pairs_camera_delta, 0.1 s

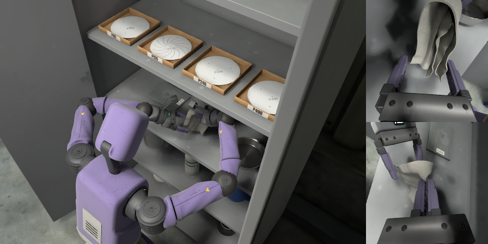R 61 -29 1322, -48 -10 87, 32 -94 7, 3. L 10 7 1388, 89 28 35, 2 75 -66, 62. Camera 1110, 0 -66 -75

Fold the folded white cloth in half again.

R: position x=+0 y=+0 z=+0 grip=+2 | L: position x=+3 y=-2 z=-3 rotation rx=+0.1 ry=+0.0 rz=-0.1
